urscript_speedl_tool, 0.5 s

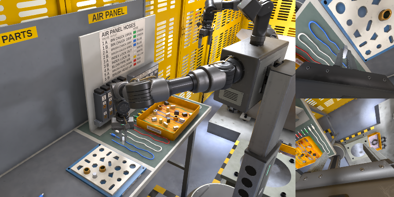R 427 570 1791, 0 100 0, 70 0 71, 110. L -110 831 1020, 0 100 0, -99 0 -10, 12. Base. Camera 936, 1 50 87, 100 -2 0

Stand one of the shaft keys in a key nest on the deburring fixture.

speedl(in_tool([0.000, 0.000, 0.000, 0.00, 0.00, 0.00]), a=5) # right
rq_move(0) # right
speedl(in_tool([0.153, 0.124, 0.067, 0.01, 0.00, -0.13]), a=5) # left
rq_move(255) # left
set_base([0.000, 0.000, 0.000])
